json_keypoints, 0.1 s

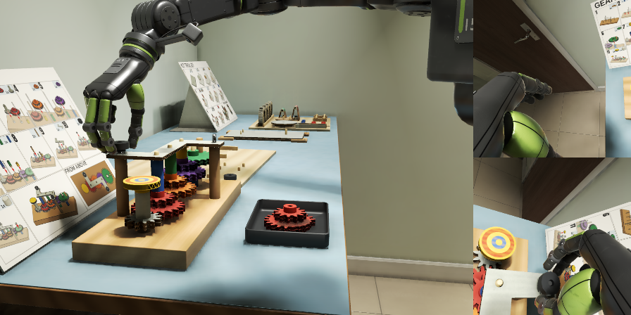R 561 -298 972, -1 -1 -100, 85 53 -1, 32, tips 15 23 124, 24 71 125, 6 70 125, -10 40 66, -22 39 59. L 425 -45 1272, 0 0 -100, -100 0 0, 96, tips 15 12 123, 21 -106 124, 4 -106 125, -13 -107 122, -28 -104 102. Base. Camera 665 493 1108, -35 -91 -20, -93 36 0
{"right": {"points": [562.6, -297.2, 1091.9, 539.2, -311.8, 972.2, 583.7, -284.0, 971.6], "thumb": [14.9, 23.1, 124.1], "index": [23.7, 70.6, 125.1], "middle": [5.9, 70.4, 125.3], "ring": [-9.7, 40.3, 65.9], "little": [-21.6, 38.7, 59.1]}, "left": {"points": [424.9, -45.1, 1392.4, 366.7, -45.0, 1272.6, 482.7, -44.9, 1272.3], "thumb": [15.0, 12.0, 123.1], "index": [21.1, -105.6, 124.2], "middle": [4.0, -106.2, 125.3], "ring": [-12.6, -106.9, 121.5], "little": [-28.1, -104.4, 102.2]}, "base": [0.0, 0.0, 0.000]}

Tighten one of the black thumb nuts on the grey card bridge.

{"right": {"points": [561.6, -298.5, 1092.4, 545.0, -318.4, 972.4, 578.8, -278.8, 972.4], "thumb": [14.9, 23.3, 124.2], "index": [23.6, 70.9, 125.1], "middle": [5.8, 70.3, 125.3], "ring": [-9.8, 40.6, 65.7], "little": [-21.4, 38.5, 59.0]}, "left": {"points": [424.5, -45.4, 1392.6, 366.3, -45.2, 1272.7, 482.3, -45.1, 1272.6]}}
